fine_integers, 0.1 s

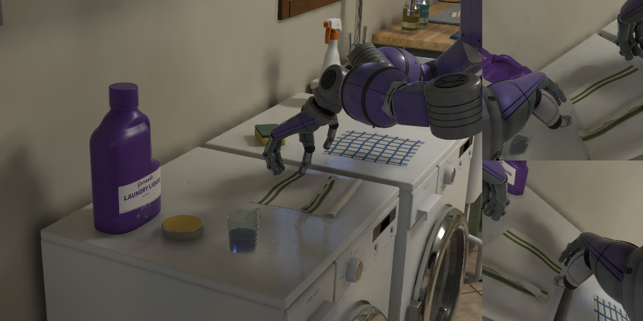R 390 -364 945, 0 0 -100, 78 -62 0, 31, tips 15 24 124, 21 70 125, 4 70 126, -12 70 121. L 502 -223 945, 0 0 -100, -78 62 0, 31, tips 15 -24 124, 21 -70 125, 4 -70 125, -12 -70 122. Camera 1045 1272 1545, -26 -90 -35, -96 27 1
39039,-36378,94472,-28238,-13679,-2,3135,1500,2373,12429,2117,7007,12510,384,7010,12553,-1242,7035,12143,50197,-22303,94490,13597,-28276,-33,3113,1525,-2366,12416,2094,-6975,12506,412,-6984,12520,-1247,-7014,12178

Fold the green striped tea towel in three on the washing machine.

40553,-38129,97052,-28031,-13575,207,3154,1502,2335,12429,2124,7051,12521,380,7059,12506,-1245,7051,12147,52130,-23387,97084,13561,-28160,-360,3147,1518,-2327,12415,2096,-6969,12508,413,-7048,12530,-1246,-6987,12177
